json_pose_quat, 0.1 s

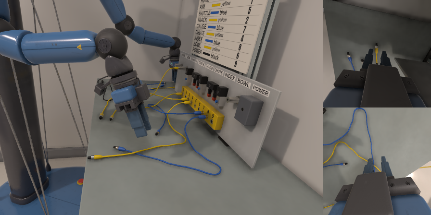R 527 -199 107, 43 0 -91, 0 -100 0, 26. L 488 583 59, 15 8 -99, 47 -88 0, 26. Base. Camera 652 -641 362, -17 91 -38, 97 23 12
{"right": {"position": [0.527, -0.199, 0.107], "rotation": [0.001, 0.976, -0.002, 0.218], "gripper": 0.026}, "left": {"position": [0.488, 0.583, 0.059], "rotation": [0.021, -0.966, -0.242, -0.083], "gripper": 0.026}, "base": [0.000, 0.000, 0.000]}

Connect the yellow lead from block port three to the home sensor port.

{"left": {"position": [0.487, 0.583, 0.056], "rotation": [0.025, -0.954, -0.287, -0.084]}}
